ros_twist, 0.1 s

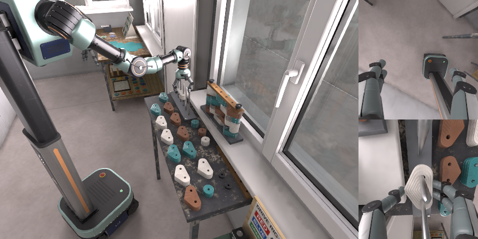R 598 -358 108, -4 -5 -100, -84 55 0, 52, tips 0 -35 145, 12 35 146, -12 34 147. L 424 327 176, 0 0 -100, 0 -100 0, 126, tips 0 75 145, 12 -74 147, -12 -74 147. Base. Camera -295 -1039 782, 61 49 -62, 62 -78 0

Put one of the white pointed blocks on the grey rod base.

right_twist: {linear: {x: 0.000, y: 0.000, z: -0.028}, angular: {x: 0.00, y: 0.00, z: 0.00}}
right_gripper: {position: 0.037}
right_thumb: {thumb_x: 0.000, thumb_y: 0.000, thumb_z: 0.000}
right_index: {index_x: 0.000, index_y: 0.000, index_z: 0.000}
right_middle: {middle_x: 0.000, middle_y: 0.000, middle_z: 0.000}
left_twist: {linear: {x: 0.000, y: 0.000, z: 0.000}, angular: {x: 0.00, y: 0.00, z: 0.00}}
left_gripper: {position: 0.126}
left_thumb: {thumb_x: 0.000, thumb_y: 0.000, thumb_z: 0.000}
left_index: {index_x: 0.000, index_y: 0.000, index_z: 0.000}
left_middle: {middle_x: 0.000, middle_y: 0.000, middle_z: 0.000}
cmd_vel: {linear: {x: 0.000, y: 0.000}, angular: {z: 0.00}}
